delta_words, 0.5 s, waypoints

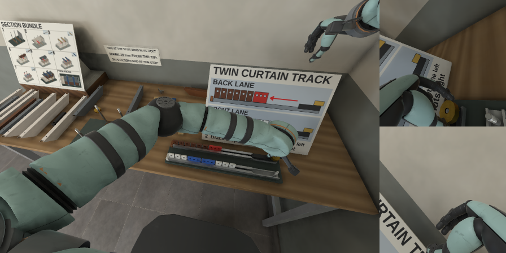R 337 210 424, 2 98 20, 10 -21 97, 26, tips 13 20 105, 18 58 106, 4 59 105. L 301 499 255, 0 100 -1, -83 -1 -55, 9, tips -2 -24 105, 27 -53 106, 6 -37 59. Base. Head 12 46. Camera 549, -2 78 62, 100 2 0

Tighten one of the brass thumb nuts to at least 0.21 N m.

R right 0 open 1t500500500i500500500m500500500 L right 0 open 13t516509499i485491499m500500499 E501500
